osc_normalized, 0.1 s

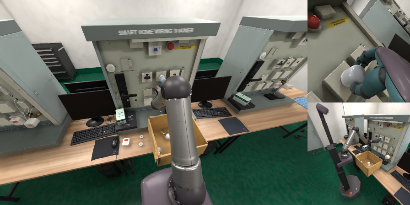R 716 -85 515, 100 0 1, 0 -96 29, 39, tips 12 18 124, 24 73 125, 6 72 125, -10 42 57, -22 42 51. Base. Head -12 43. Camera 25 138 950, 71 -15 -68, -20 -98 0

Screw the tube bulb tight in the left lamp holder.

[0.001, 0.002, 0.003, 0.243, 0.008, 0.000, 0.50, 0.009, -0.001, -0.001, 0.000, 0.000, 0.000, 0.000, 0.000, 0.000, 0.000, 0.000, 0.000, 0.000, 0.000, 0.000, 0.000, 0.000, 0.000, 0.000, 0.000]
